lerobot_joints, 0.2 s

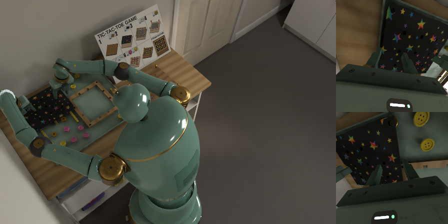R joints 120 -8 -85 39 -117 101 27, 700 70 61, 14 22 -97, -16 -96 -24, 57. L joints 120 27 -87 42 141 -113 42, 738 256 60, 4 -26 -97, -21 -95 24, 56. Torso joints 101. Base. Camera -256 488 1386, 29 -44 -85, -79 -61 5
{"right_j1.pos": 120.3, "right_j2.pos": -8.4, "right_j3.pos": -84.8, "right_j4.pos": 39.2, "right_j5.pos": -116.8, "right_j6.pos": 100.7, "right_j7.pos": 27.4, "right_grip.pos": 52, "left_j1.pos": 120.3, "left_j2.pos": 26.6, "left_j3.pos": -87.5, "left_j4.pos": 41.6, "left_j5.pos": 141.0, "left_j6.pos": -113.3, "left_j7.pos": 41.9, "left_grip.pos": 51, "t1.pos": 101.3, "forward.pos": 0.0, "left.pos": 0.0, "turn_left.pos": 0.0}

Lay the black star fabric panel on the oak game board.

{"right_j1.pos": 119.9, "right_j2.pos": -9.0, "right_j3.pos": -84.9, "right_j4.pos": 37.9, "right_j5.pos": -116.8, "right_j6.pos": 100.2, "right_j7.pos": 27.0, "right_grip.pos": 52, "left_j1.pos": 119.8, "left_j2.pos": 26.9, "left_j3.pos": -87.3, "left_j4.pos": 42.2, "left_j5.pos": 139.8, "left_j6.pos": -111.9, "left_j7.pos": 41.2, "left_grip.pos": 51, "t1.pos": 101.4, "forward.pos": 0.1, "left.pos": 0.1, "turn_left.pos": 0.0}
